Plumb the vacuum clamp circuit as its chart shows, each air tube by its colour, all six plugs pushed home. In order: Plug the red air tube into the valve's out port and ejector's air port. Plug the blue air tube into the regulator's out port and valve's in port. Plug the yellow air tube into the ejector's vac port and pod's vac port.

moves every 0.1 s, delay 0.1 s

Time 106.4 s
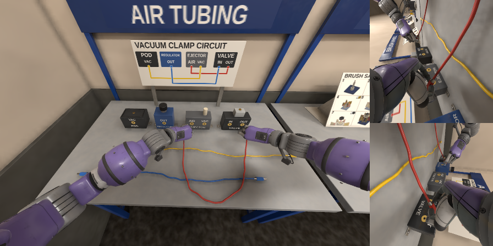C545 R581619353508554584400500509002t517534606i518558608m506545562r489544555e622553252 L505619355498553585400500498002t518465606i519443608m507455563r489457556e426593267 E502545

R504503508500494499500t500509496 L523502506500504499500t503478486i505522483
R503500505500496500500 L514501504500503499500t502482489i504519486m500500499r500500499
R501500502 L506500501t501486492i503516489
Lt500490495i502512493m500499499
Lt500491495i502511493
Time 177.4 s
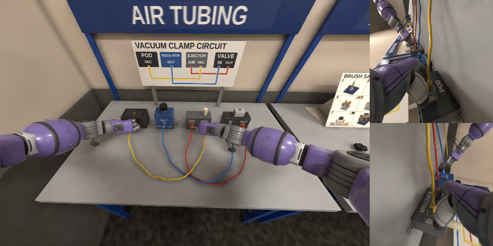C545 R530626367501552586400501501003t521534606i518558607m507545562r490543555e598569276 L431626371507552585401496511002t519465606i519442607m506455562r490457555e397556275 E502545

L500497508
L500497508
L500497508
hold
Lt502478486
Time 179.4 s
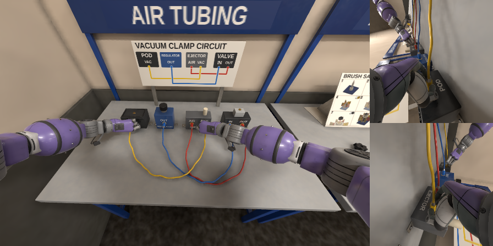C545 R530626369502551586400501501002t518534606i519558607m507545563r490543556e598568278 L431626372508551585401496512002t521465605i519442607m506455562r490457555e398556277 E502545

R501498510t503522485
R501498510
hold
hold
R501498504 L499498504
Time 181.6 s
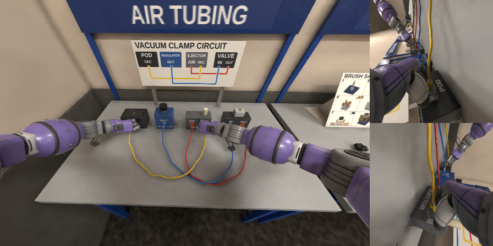C545 R530625369502550586400502502002t520535607i518558608m507545563r490543556e597569277 L431626371508551585401496511002t520465606i519442608m506455562r490457555e397556275 E502545

Rt500499500i500501500 Lt500501500i500499500
Rt500498500 L501499500t501501500
R500499500t500498500i500502500 Lt501502500i500498500
Rt500497500i500502500 Lt500502499i499498499
Rt500494501i499506499m500499502r500499502 Lt500506500i499493499m500501502r500501502
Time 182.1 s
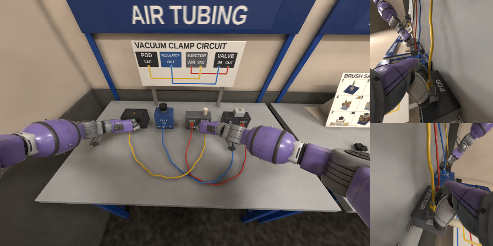C545 R531625369502551586400502502007t520532607i518561608m507545563r490543556e598569277 L431626371507551586401496511006t520468606i519439609m506455562r490457555e397556275 E502545

Rt499492501i499510499m500498506r500499505 Lt498511500i499491499m500502507r500502506
Rt498494501i499507500m500498507r500499505 Lt497508501i499493500m500502507r500502508
Rt498497499m500499507r500499505 Lt497502500m500501507r500502506
Rm500500505r500499504 Lt499499500m500500505r500501504
Rr500498504
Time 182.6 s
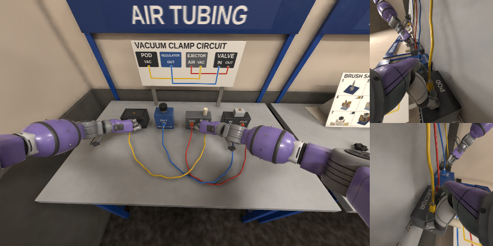C545 R530625369502551586400502502017t518524607i517570608m507543572r490541563e597569277 L431626371507551585401496511018t517476607i517430608m506457572r490460564e397556275 E502545

R499499499i500499500 L499499499m500499502r500500502
R500496496500500501500m500500501 L499496496
R500492491499500501500 L500492492
R500487485 L499486485
R501481480 L498481479
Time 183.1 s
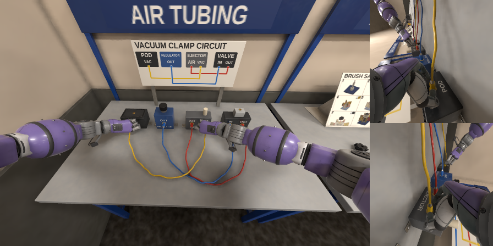C545 R530623366502552586400501502017t517524606i517569608m507543574r490540566e599568276 L431623368507551586401496511018t517476607i517430608m506456574r490460566e395554273 E502545

R505477472 L494477472
R510474466 L489474467
R517474463 L481474464
R522475463 L476475464
R522479467 L475479469
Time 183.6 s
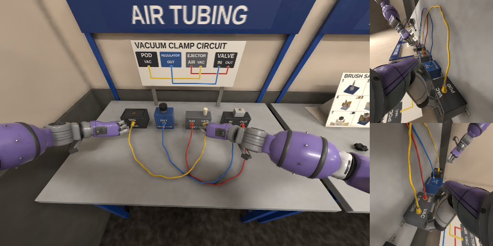C545 R537609347502552586400501502017t517524606i517569608m507543574r490540566e615560261 L423609350507551586401496511018t517476607i517430608m506456574r490460566e381542252 E502545

R521483473 L477483474
R516488481 L483488482
R510493489 L490492490
R505497496
hold
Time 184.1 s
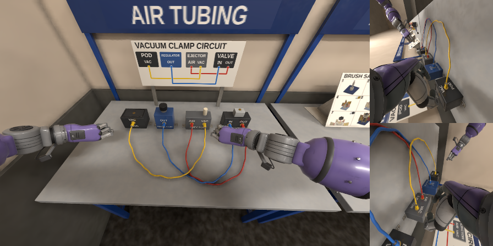C545 R545603337502552586400501502017t517524606i517569608m507543574r490540566e622554251 L415603341507551586401496511018t517476607i517430608m506456574r490460566e378537242 E502545

hold
L500500500
hold
hold
hold
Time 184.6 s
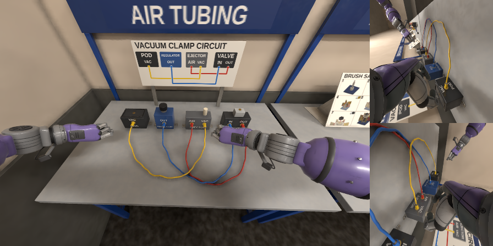C545 R545603338502552586400501502017t517524606i517569608m507543574r490540566e622554251 L415603341507551586401496511018t517476607i517430608m506456574r490460566e378537242 E502545

hold
hold
hold
hold
hold
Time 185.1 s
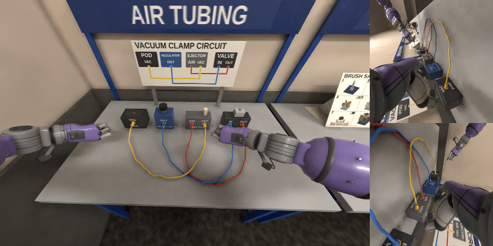C545 R545603338502552586400501502017t517524606i517569608m507543574r490540566e622554251 L415603341507551586401496511018t517476607i517430608m506456574r490460566e378537242 E502545

done
